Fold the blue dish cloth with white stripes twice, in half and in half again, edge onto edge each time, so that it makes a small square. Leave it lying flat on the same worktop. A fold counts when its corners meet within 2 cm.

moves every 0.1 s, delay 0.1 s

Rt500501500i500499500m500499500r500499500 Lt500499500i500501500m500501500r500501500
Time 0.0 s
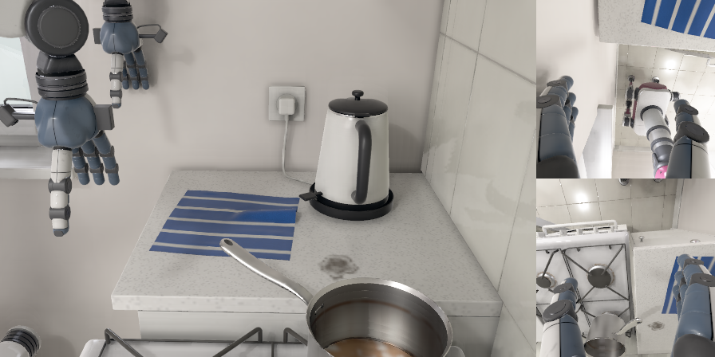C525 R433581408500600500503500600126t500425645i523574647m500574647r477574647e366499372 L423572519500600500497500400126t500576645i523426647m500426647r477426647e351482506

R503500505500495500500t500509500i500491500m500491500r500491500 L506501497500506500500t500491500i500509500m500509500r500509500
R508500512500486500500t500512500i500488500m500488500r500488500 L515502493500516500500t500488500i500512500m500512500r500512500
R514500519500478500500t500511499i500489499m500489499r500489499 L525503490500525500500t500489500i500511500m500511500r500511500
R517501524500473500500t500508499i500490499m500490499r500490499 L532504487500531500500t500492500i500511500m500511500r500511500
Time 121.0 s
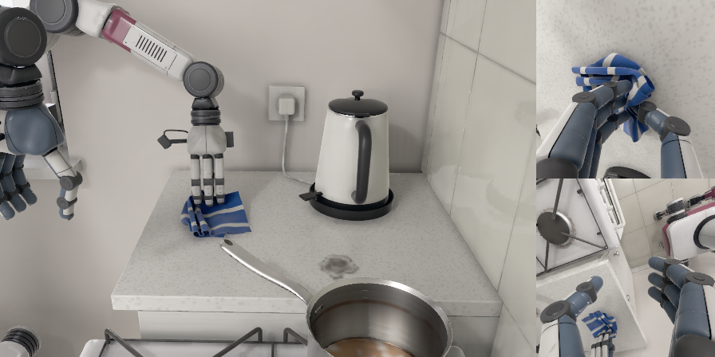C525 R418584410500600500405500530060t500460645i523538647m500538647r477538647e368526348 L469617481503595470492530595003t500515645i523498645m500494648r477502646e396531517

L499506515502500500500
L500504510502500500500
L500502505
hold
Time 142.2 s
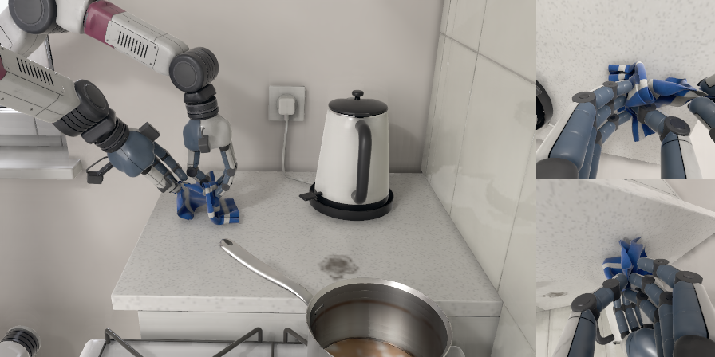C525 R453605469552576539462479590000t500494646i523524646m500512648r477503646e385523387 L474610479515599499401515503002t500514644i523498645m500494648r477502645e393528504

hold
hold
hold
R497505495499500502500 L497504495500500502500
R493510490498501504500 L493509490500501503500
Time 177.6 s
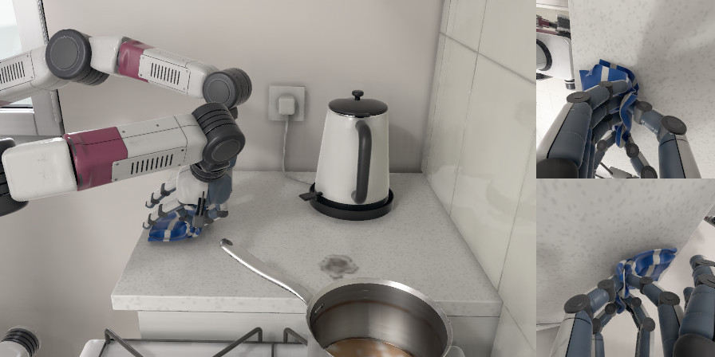C525 R466617457478587544402482488002t500488645i523586641m500508646r477586641e407568396 L467617475476597500597524504001t500508643i523494645m500489647r477494645e406552503

R510505500500501496500 L510506500500500496500
R507503501 L507504500500500497500
R503502500m500494498
R501501500
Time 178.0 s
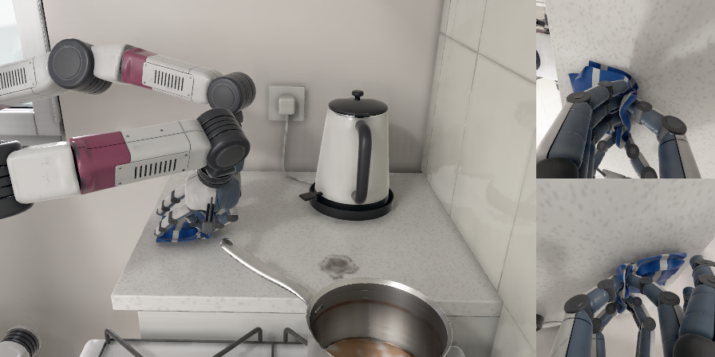C525 R470619456483588544402486489002t500488645i523586641m500508646r477586641e408570399 L471619475481598500598519504001t500508643i523494645m500489647r477494645e407556501

Rr500501499
hold
hold
hold
R502501500500500499500 L502502500500500499500
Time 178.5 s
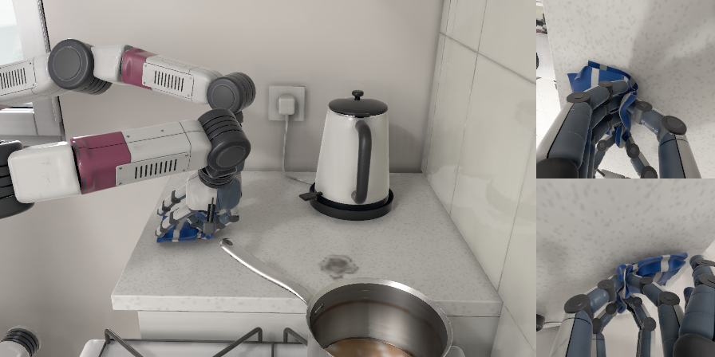C525 R471619456483588544402486489002t500488645i523586641m500508646r477586641e408570399 L471619475481598500598519504001t500508643i523494645m500489647r477494645e407556501

R503502500500501498500 L504503500500500498500
R504503500499501497500 L505504500500500498500
R504503499499500497500 L505504500500500497500
R504503500500500497500 L505505500500500497500
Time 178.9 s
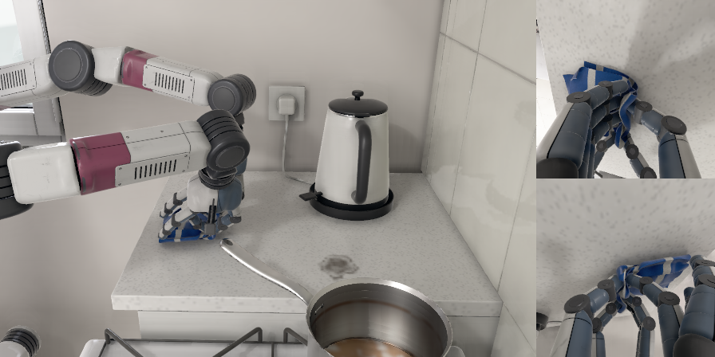C525 R472620456486589543401489490002t500488645i523586641m500508646r477587641e408570398 L473621475483599500599517504001t500508643i523494645m500489647r477494645e408557501

R503503500500501497500 L505504501500500497500
R503503500500501497500 L505504500500500497500
R503502500500501497500 L504503500500500497500
hold
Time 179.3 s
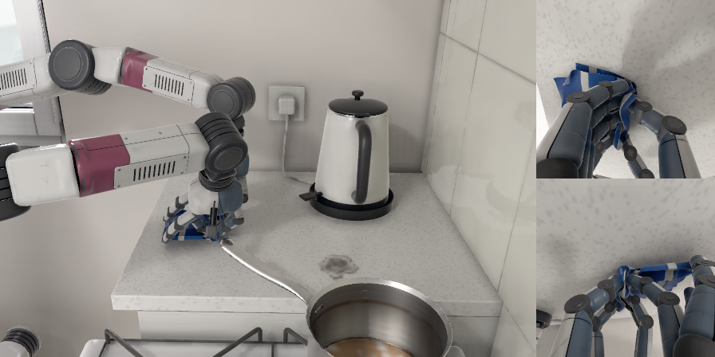C525 R473621456490590543401493491002t500488645i523586641m500508646r477587641e408570397 L474622475487599500599513504001t500508643i523494645m500489647r477494645e407556501

L501501500
hold
hold
hold
L501499500500500499500m500506498r500501500
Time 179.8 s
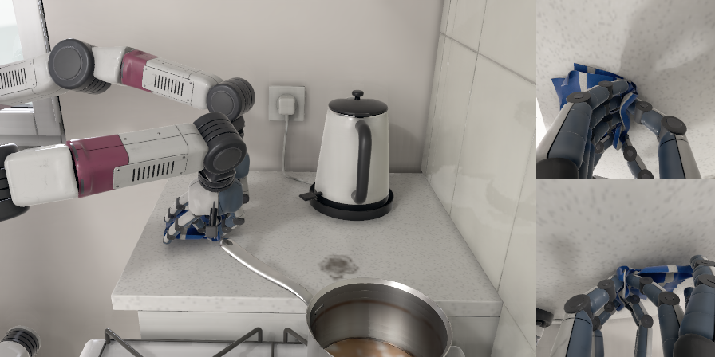C525 R474622456491590543401494491002t500488645i523586641m500508646r477587641e408570396 L475622475489599500599511504001t500508643i523494645m500489647r477494645e407556502

L501497500500500498500t500508502i500488503m500494501r500488503
L501494500500500498500t500532505i500467504m500476503r500467505
L500492500500500498500t500548502i500452501m500460501r500452501
L499488500500500497500t500541500m500466500
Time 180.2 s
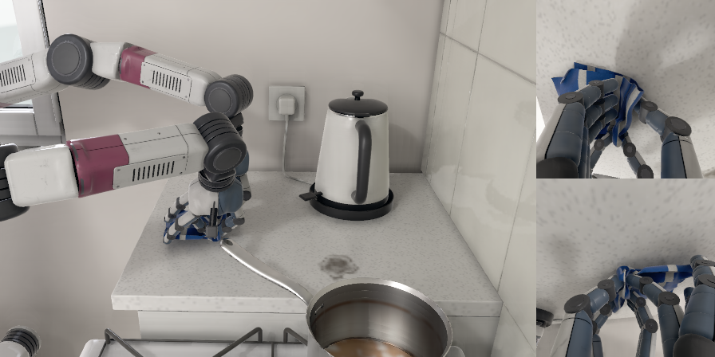C525 R474622456491590543401494491002t500488645i523586641m500508646r477587641e408570396 L475621475491600500600509504030t500524647i523474649m500476649r477474649e407554502

L498484499500500497500t500528497i500476497m500475497r500476497
L494483498500499496500i500490498m500486497
L491486498500499496500
L487489498500498496500
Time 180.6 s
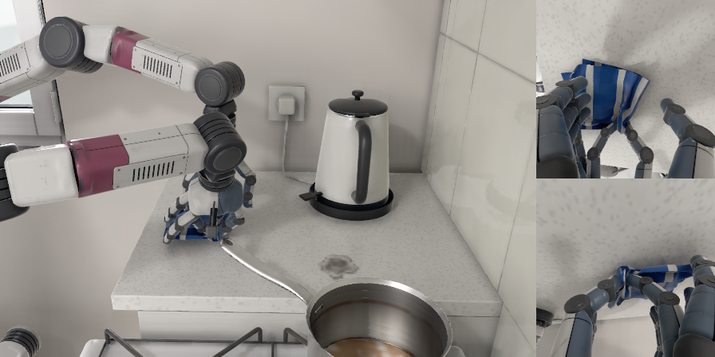C525 R474622456491590543401494491002t500488645i523586641m500508646r477587641e408570396 L474615474496600500600504505095t500558645i523443647m500445647r477443647e404546504

L485493497500497497500m500498500
L483498497500497498500
L484502497499497500500
L486504497
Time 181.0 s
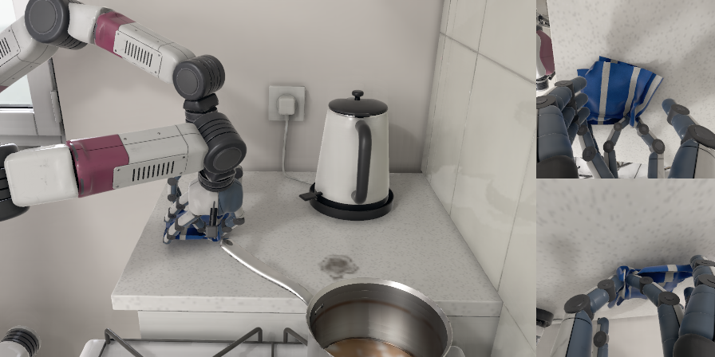C525 R474622456491590543401494491002t500488645i523586641m500508646r477587641e408570396 L467613473501600500600499508100t500559645i523442647m500442647r477442647e398535506

L489504498500498501500
L494503499
hold
L500500500
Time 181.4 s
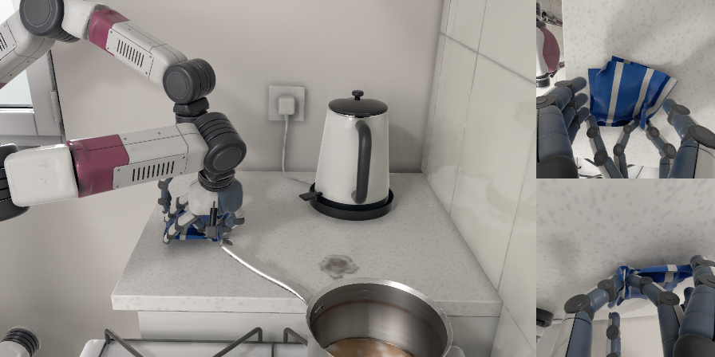C525 R474622456491590543401494491002t500488645i523586641m500508646r477587641e408570396 L464614473500600500599500511100t500560645i523442647m500442647r477442647e396531507

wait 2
L497503500499500499500
L494506501
L494507501499500499500
L497508501
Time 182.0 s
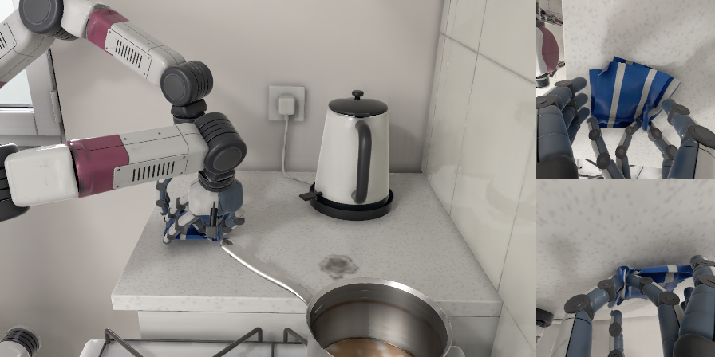C525 R474622456491590543401494491002t500488645i523586641m500508646r477587641e408570396 L462615473501600499599500511100t500560645i523442647m500442647r477442647e396530508

L501510500
L505511500
L506510500
L506508500
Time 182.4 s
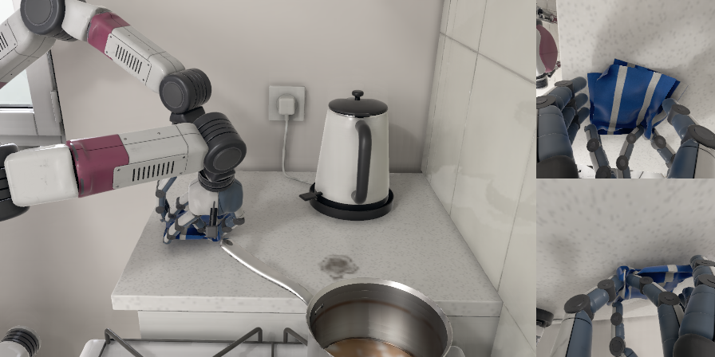C525 R474622456491590543401494491002t500488645i523586641m500508646r477587641e408570396 L463619473501600499599499511100t500560645i523442647m500442647r477442647e397532508

L505507500
L504506500
hold
hold
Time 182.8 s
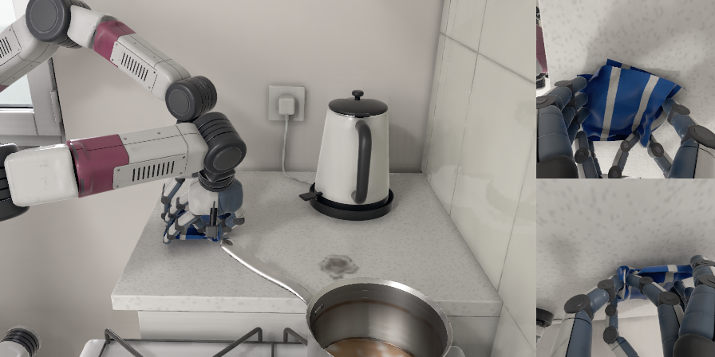C525 R474622456491590543401495491002t500488645i523586641m500508646r477587641e408570396 L465622473501600499599499511100t500560645i523442647m500442647r477442647e398535507

hold
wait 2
L500501500
L500503500
L500504500
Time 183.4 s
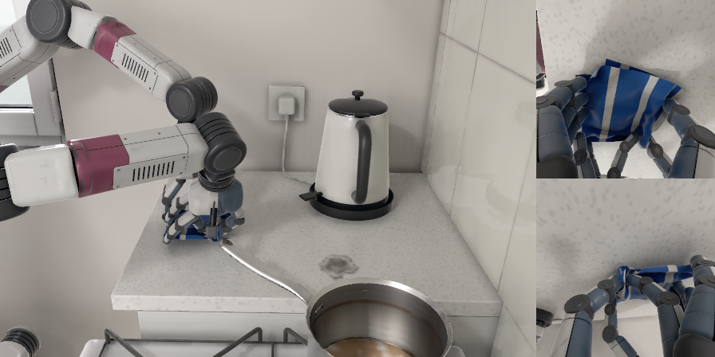C525 R474622456491590543401494491002t500488645i523586641m500508646r477587641e408570396 L465622473501600499599499511100t500560645i523442647m500442647r477442647e399535507

L500504500
L500503500
hold
hold
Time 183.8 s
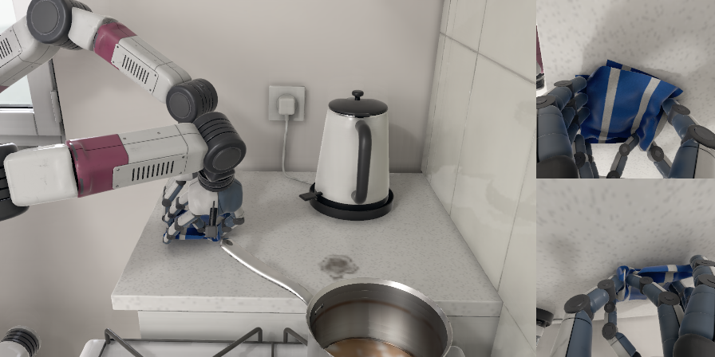C525 R474621456491590543401495491002t500488645i523586641m500508646r477587641e408570396 L465623473501600499599499511100t500560645i523442646m500442647r477442647e399535507

L500503500
hold
Lm500501500
Lt500500501
L501503500499501500500t500494500i500506500m500505500r500505500
L501502501499502500500t500495500
L502502502500503500500i500506500m500505500r500505500
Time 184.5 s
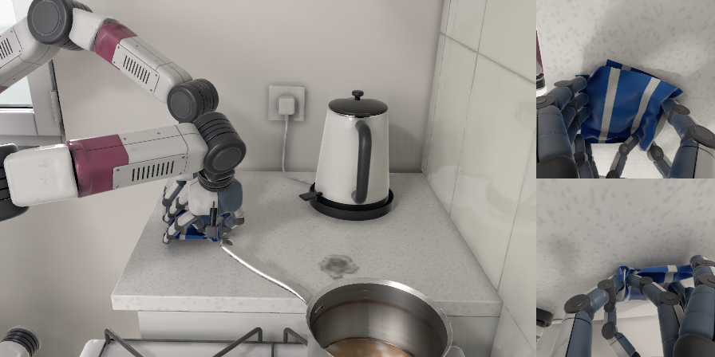C525 R474622456491590543401495491002t500488645i523586641m500508646r477587641e408570396 L465623473501600498599500510097t500558645i523444646m500444646r477444647e399536507

L502502501500503500500t500497500i500506501m500506500r500505500
L503502501500502500500t500497500r500505500
R500500500 L503502502500502500500t500497500
L503502501500503500500t500496500
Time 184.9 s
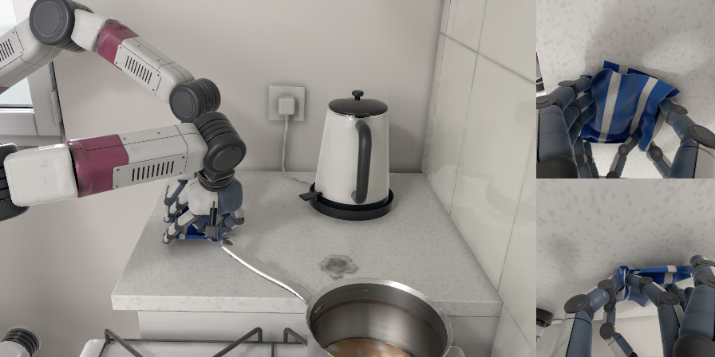C525 R474621456491590543401495491002t500488645i523586641m500508646r477587641e408570396 L466623473500600498600500507088t500555645i523448646m500450646r477450647e400536508

L503502501500503500500t500498500i500501500
L502502501t500498501i500503500m500503500r500502500
Lt500494501i500505500m500505500r500505500
Lt500493500i500506500m500506500r500506500
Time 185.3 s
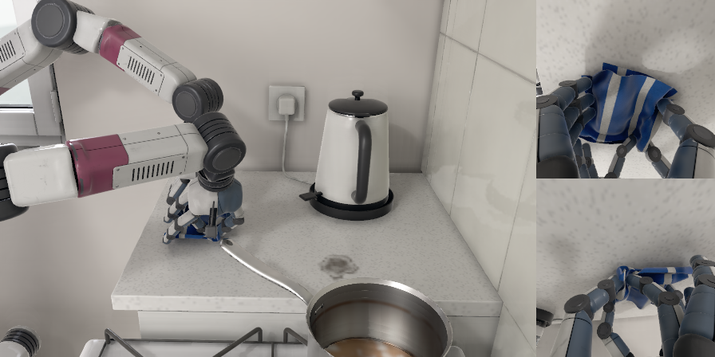C525 R473621456491590543401495491002t500488645i523586641m500508646r477587641e408570395 L467623474500600498600500504083t500552645i523449646m500451646r477451647e400537508

L500502500500501500500t500493500i500506500m500505500r500505500
Lt500496500
Lr500502500
Lm500502500r500502500
Lt500499500
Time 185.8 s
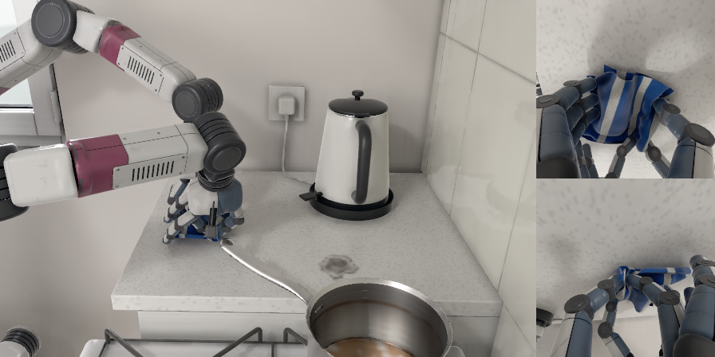C525 R474621456491590543401495491002t500488645i523586641m500508646r477587641e408570395 L467623474500600499600500503073t500547645i523455646m500457646r477457647e400537508

L500502500499501500500i500502500
L500502501497502500500m500502500r500502500
L501502501496502501500
L501502501496503501500
L501502502496503501500i500502501
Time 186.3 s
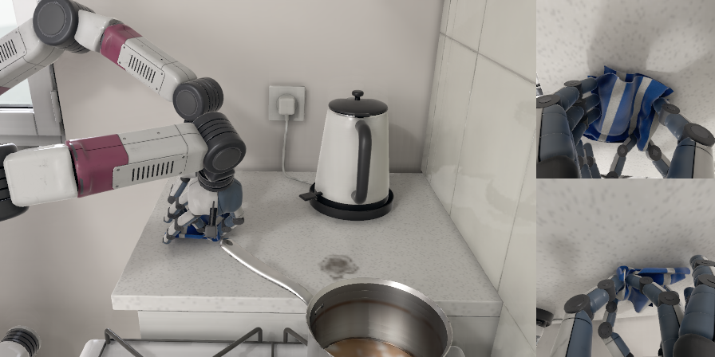C525 R473621456491590543401495491002t500488645i523586641m500508646r477587641e408570395 L467623474500600496600500501071t500547645i523456646m500458646r477458647e400537510

L501503502495503501500
L501503501496502501500
L500502501
hold
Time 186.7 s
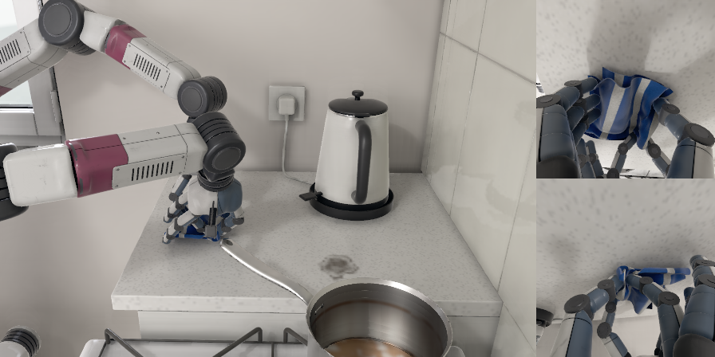C525 R473621456491590543401495491002t500488645i523586641m500508646r477587641e407570395 L467623475498599490600502498070t500547645i523456646m500459646r477459647e401538514

hold
hold
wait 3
L500497500
L500493501t500499500i500501500m500499500r500499500
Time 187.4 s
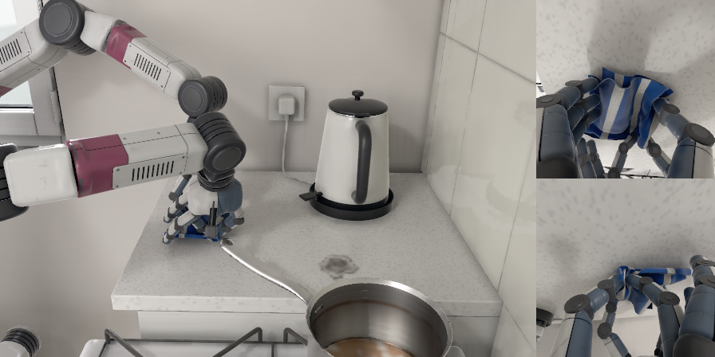C525 R473621456491590543401495491002t500488645i523586641m500508646r477587641e408570395 L467623475498599490600502497070t500547645i523456646m500459646r477459647e401538514

L501489502501501499500t500498500
L500489503502501499500m500498500r500498500
L500491505504502498500
L501493507506502498500r500499500
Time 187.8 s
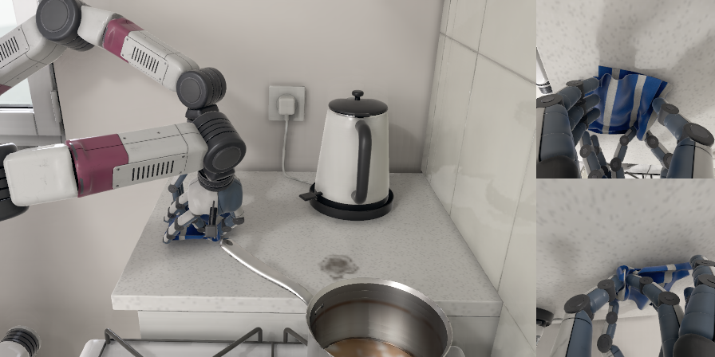C525 R474621456491590543401495491002t500488645i523586641m500508646r477587641e408569395 L467619476499600492600501496070t500545645i523457647m500458646r477458647e400536514

L501496506505503499500
L499501504503503500500
hold
hold
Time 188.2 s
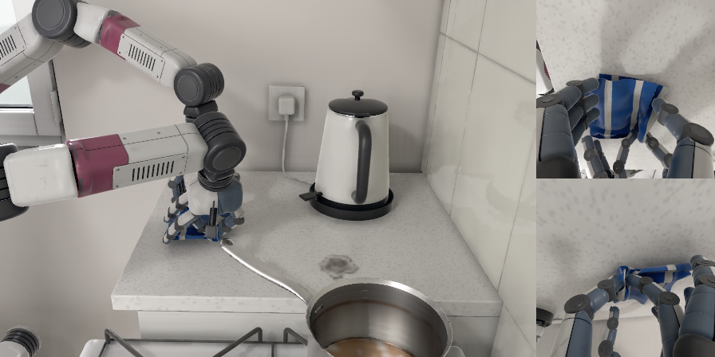C525 R474621456491590543401495491002t500488645i523586641m500508646r477587641e408570395 L467618478500600498600499492070t500545645i523457647m500457646r477457647e399535513

hold
R501500500t500504498i500501500 L500499500t500504500i500495500m500496500r500496500
R502500500500500499500t500498499i500505497m500501499r500504498 L500498501501499500500t500512500i500487500m500487500r500487500
R503499500500500498500t500486500i500511492m500515500r500510493 L500497501t500514500i500485500m500486500r500485500
R503497499500501497500t500479500i500513491m500524500r500513491 L500496501
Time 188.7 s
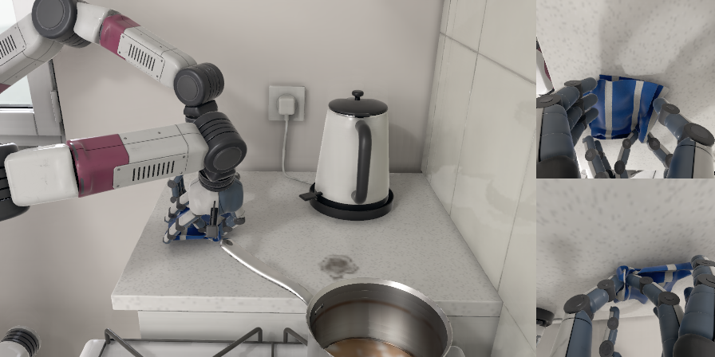C525 R474621456492590543401495491003t500488645i523587640m500508646r477588640e408570396 L467617479500600498600500493078t500549645i523452647m500452647r477453647e399534513

R504496499500501497500t500480500i500511492m500522501r500512491 L499495503i500495500m500495500r500495500
R504495499500501497500t500487500i500507494 L499495504500499499500
R504493499500501496500 L498493505500499498500
R504490497500501495500i500503497 L497492506500499498500
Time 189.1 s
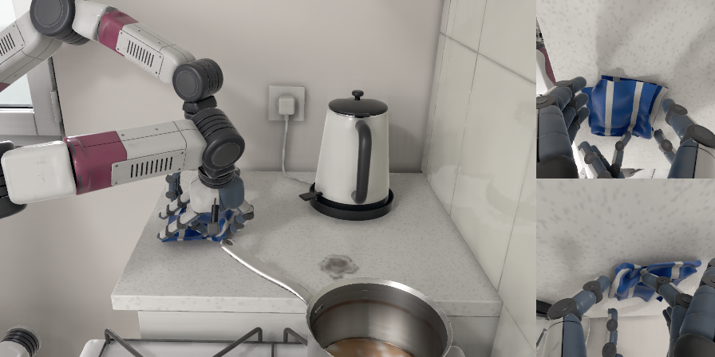C525 R476620456496590543400499492045t500468645i523601631m500531647r477602630e407568394 L467615480501600499600499494098t500558645i523442647m500442647r477442647e398533513

R504488497498501496500i500502498 L497491506500499498500
R504488498496502496500 L497491506500498498500
R503487499491504497500 L497492506501498498500
R502487498488505498500 L497491506501499498500
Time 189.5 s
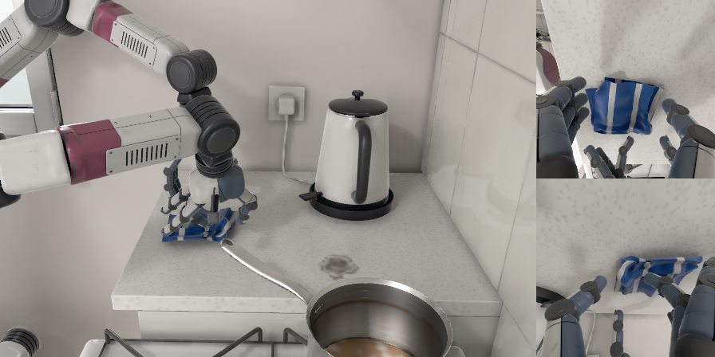C525 R477616455502591542400505494050t500466645i523599632m500533647r477602629e407564392 L466612482504600499600496495099t500559645i523442647m500442647r477442647e395529516

R502489499488505498500i500503498 L497493505501500498500
R502492500491504499500 L498495503
R501496500495502500500i500504496
R500498500498501500500
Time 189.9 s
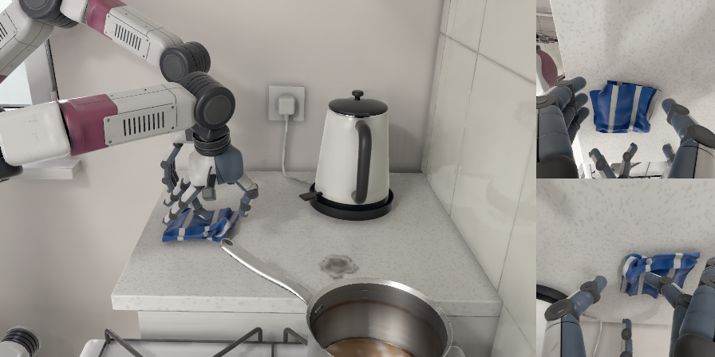C525 R478610454507596526400507500050t500466645i523600632m500533647r477602629e405559399 L465608484507600500600493496099t500559645i523442647m500442647r477442647e392525517

R500500500
hold
hold
hold
Rt500498501i500499502m500502501r500499501 L500500500
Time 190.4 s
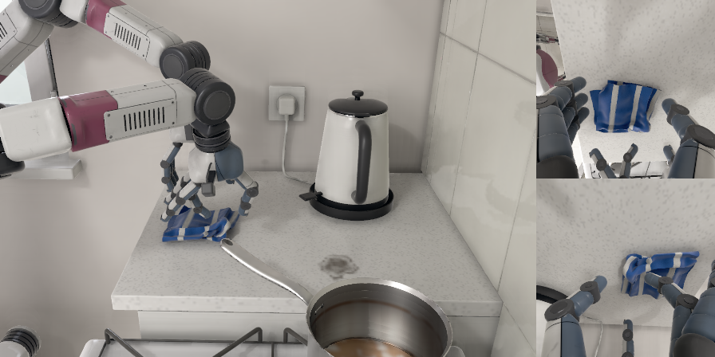C525 R479610454507597524400507501050t500466645i523602629m500533647r477602629e405559400 L465608484507600500600493496099t500559645i523442647m500442647r477442647e392525517

Rt500488503i500492506m500512502r500492506
Rt500477503i500482513m500522502r500482512
Rt500468501i500479514m500533500r500480513
Rt500471498i500486508m500530498r500480511
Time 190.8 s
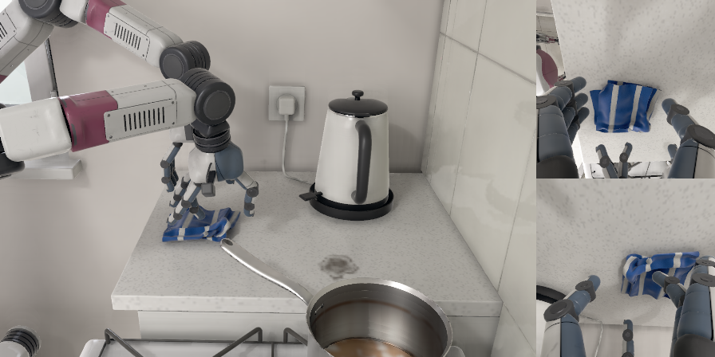C525 R478610454507597524400507501080t500451648i523588641m500549649r477590638e405559400 L465608484507600500600493496099t500559645i523442647m500442647r477442647e392525517

Rt500480497m500519497
Rt500488497
Rt500493498r500497501
hold
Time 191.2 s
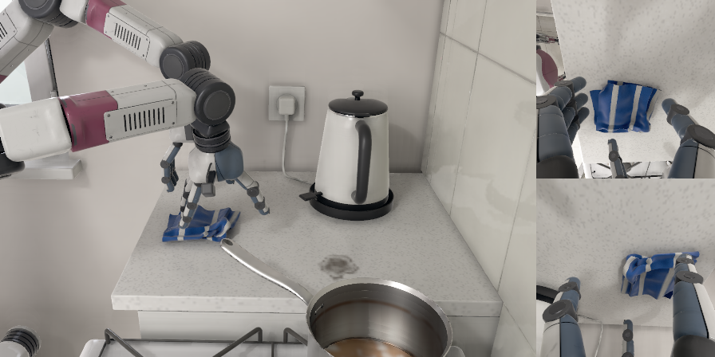C525 R478610454507597524400507501126t500427646i523574648m500573647r477575647e405559400 L465608484507600500600493496099t500559645i523442647m500442647r477442647e392525517

R500500500500499499500t500507499i500492498m500492500r500491500 L500500501500495500500t500491500i500508500m500508500r500508500
R501499501500496497500t500512500i500488498m500488500r500488500 L498500501499487500500t500487500i500511500m500512500r500511500
R501499501500494494500m500489499r500489499 L496501502499478500500i500511500m500512500r500511500
R501500501500492493500t500508499i500495497m500490499r500490499 L495501503498471500500i500511500m500512500r500511500
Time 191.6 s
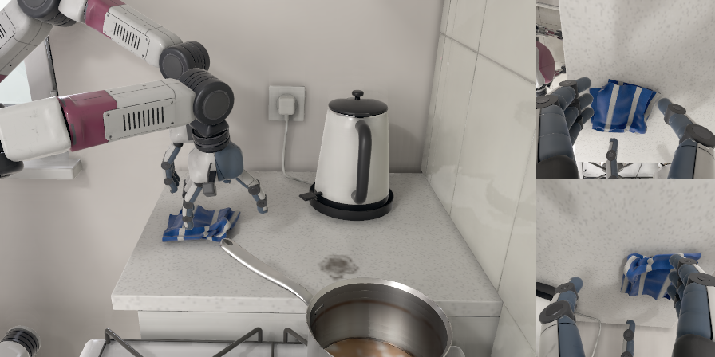C525 R479610454509597524400509498116t500432646i523565649m500566647r477566647e405558400 L464608484507600500600493505087t500553645i523448647m500448647r477448647e392525516

R501500501500491493500t500507499i500491499m500489500r500489500 L495501502498467500500i500512500m500512500r500512500
R502500502499490493500t500507499i500489500m500488500r500488500 L497502501497465500500t500496500i500512500m500512500r500512500
R501500503499490493500t500507499i500488500m500488500r500488500 L497502500497464500500t500493500i500512500m500512500r500512500
R500500504499490493500t500508500i500488500m500488500r500488500 L497503499496463500500t500491500i500512500m500512500r500512500
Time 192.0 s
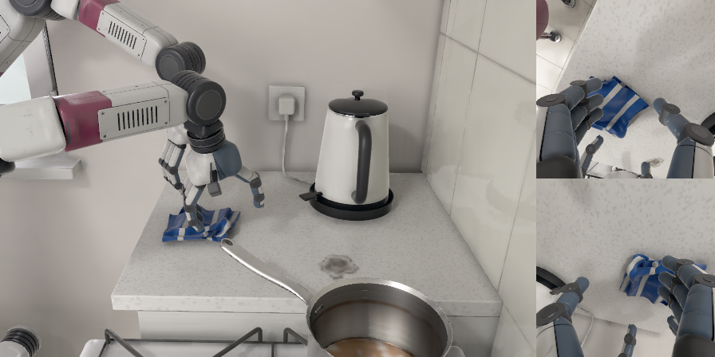C525 R479610455516596525403520485094t500441645i523554647m500552647r477552647e405557395 L463609485507600500587494550066t500547645i523462647m500463647r477462647e389522513

R501500504500490493500t500508500i500488500m500488500r500488500 L498503497495462501500t500490500i500512500m500512500r500512500
R501501504500490493500t500509500i500488500m500488500r500488500 L499503496495460501500t500488500i500513500m500512500r500513500e496498484
R500502504499489493500t500510500i500488500m500488500r500488500 L499504496495460501500t500488500i500511500m500507500r500511500e497499482
R500501504499489494500t500510500i500488500m500495500r500494500 L499504495495461501500t500488500i500506500m500505500r500506500
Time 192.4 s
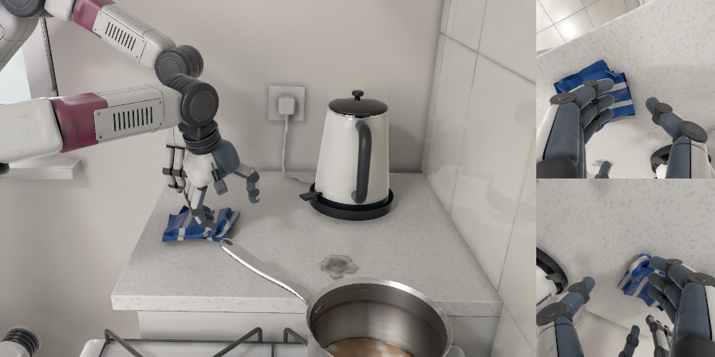C525 R480610457521594527409529471071t500449645i523540647m500538647r477538647e405556392 L462610484507600497546499589042t500536645i523476647m500477647r477476647e388521507

R500500504499490494500t500510500i500495500m500495500r500495500 L499505494495462502500t500487500i500504500m500504500r500504500
R501500504498490494500t500511500i500495500m500496500r500496500 L501505493496463502500t500496500m500501500
R500500504498490493500t500512500 L501505491497463502500t500493497i500505498m500506498r500505498
R500500505497489493500t500502500 L501505490497462502500t500496500i500501500m500501500r500501500
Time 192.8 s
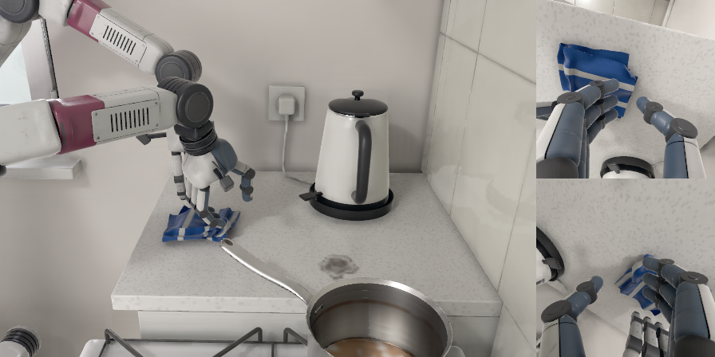C525 R480610458526592528419537455050t500462645i523530647m500529647r477529647e404556390 L462612481507600494484507599024t500524645i523483647m500482647r477483647e387521500

R500500504497489494500t500511498i500493499m500493499r500493499 L502506489497463502500t500494498i500503499m500503499r500503499e502506488
R500500504497490495500t500503500i500499500m500499500r500499500 L503506489498466502500t500488496i500506498m500505498r500506498e506507496
R500500503498492496500t500511498i500496499m500496499r500496499 L503505490498472502500t500499500i500499500m500499500r500499500e504505500
R500499502499494497500t500501500i500503500m500503500r500503500 L502504493498480501500t500499500i500499500m500501500r500499500e503503502
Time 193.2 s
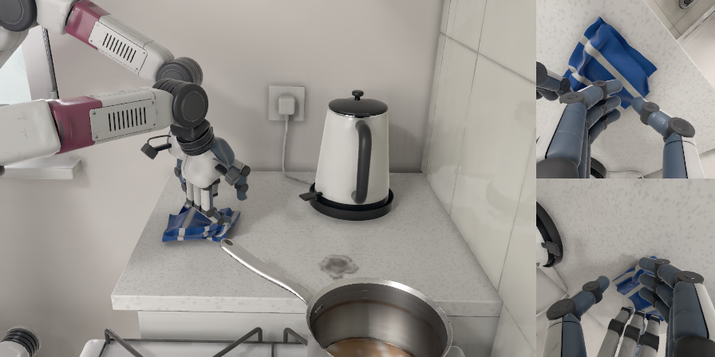C525 R480610460530591529430541441039t500469645i523525646m500525646r477526646e404556390 L463615476507600495437508577011t500515642i523488645m500487645r477488645e387524495

R500500501499497498500 L500503496499489501500t500503503i500496502m500497502r500496502e502502502
Rt500498501 L500501499500495500500t500502502i500497501r500497501e502501500
L501500500500499500500m500498501
L500499500
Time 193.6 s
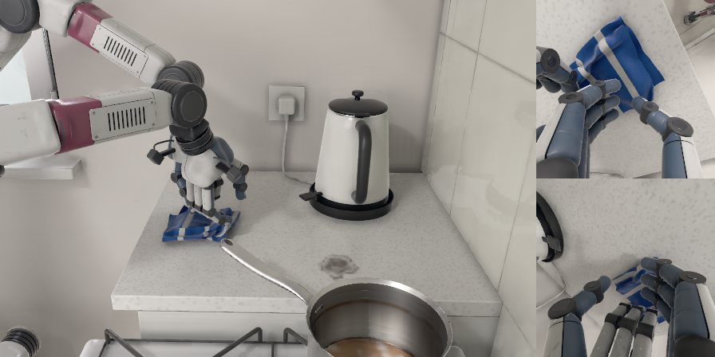C525 R480610461531591529434542438039t500471644i523527646m500527646r477528646e404556389 L463616475506600495426508567015t500517644i523485647m500485647r477485647e388525495

hold
hold
L500504500499500499500
L499508501
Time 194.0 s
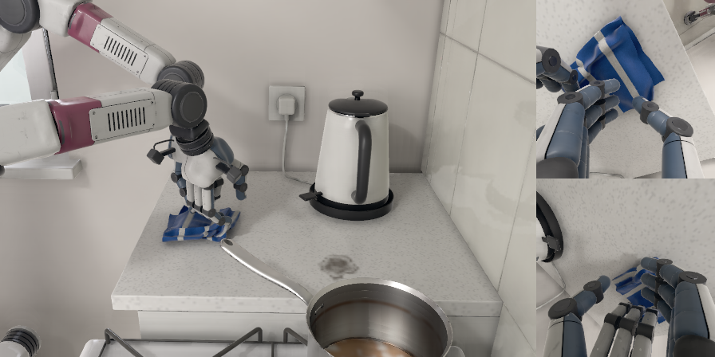C525 R480610461531591529434542438040t500470645i523528646m500528646r477528646e404556390 L463616475507600494426509567017t500518645i523483647m500484647r477483647e388525496

L497510502499500499500
L496510503
L494507505
L492505507
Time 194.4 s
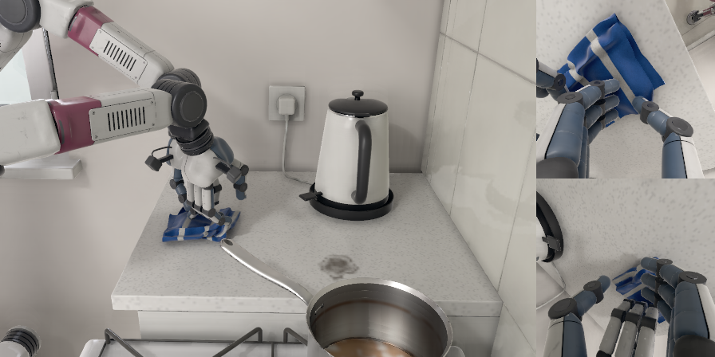C525 R480610461531591529433542438040t500470645i523528646m500528646r477528646e404556390 L462619476508599493426510567017t500518645i523483647m500484647r477483647e389525496

L491505508
L492505507
L493505506
L495504505
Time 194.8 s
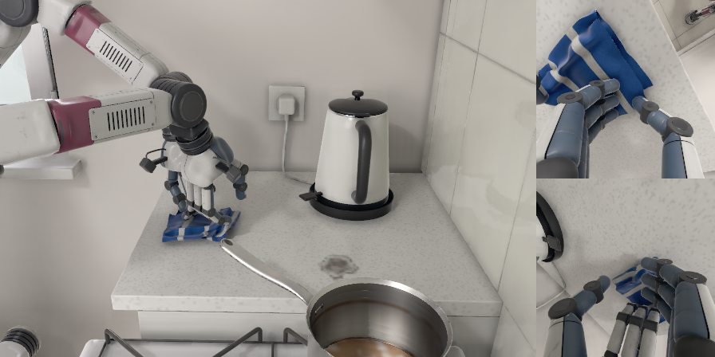C525 R480610461531591529434542438040t500470645i523528646m500528646r477528646e404556390 L458622479508599493426511567017t500518645i523483647m500484647r477483647e387523498

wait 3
L500501500
L500502500
L500503500
R500500500 Lt500501500
hold
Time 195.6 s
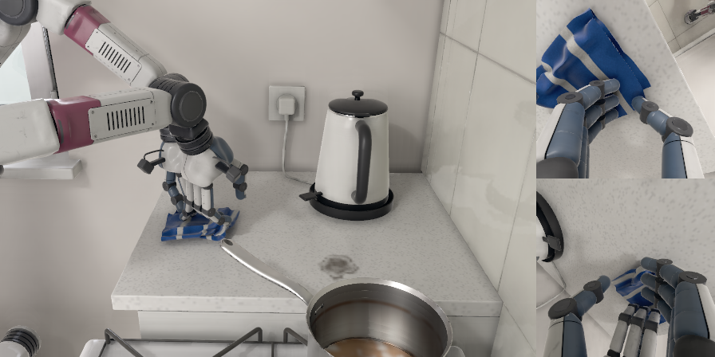C525 R480610461531591529434542438040t500470645i523528646m500528646r477528646e404556390 L457623480508599493426510567016t500517644i523483647m500484647r477483647e387522499

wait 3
L500502500502501503500t500506501i500496500m500496500r500496500
L500501501504501505500t500507501i500495500r500495500
L499501501505500505500t500508501i500495500
L498500501504500504500i500496500m500497500
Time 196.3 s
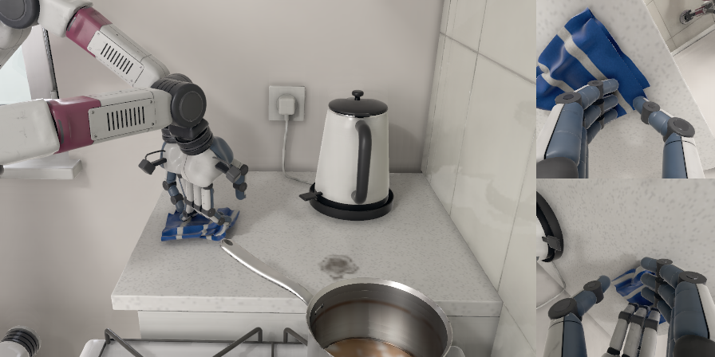C525 R480610461531591529433542438040t500470645i523528646m500528646r477528646e404556389 L457623480504600496427506568021t500520645i523481646m500482647r477481646e388524497

L499501501500500500500t500503500r500497500
L499503502496500496500t500499500
L499503502494500493500t500497499i500500501m500501500r500501500
L499502501494501493500t500493498i500503500m500504499r500503500
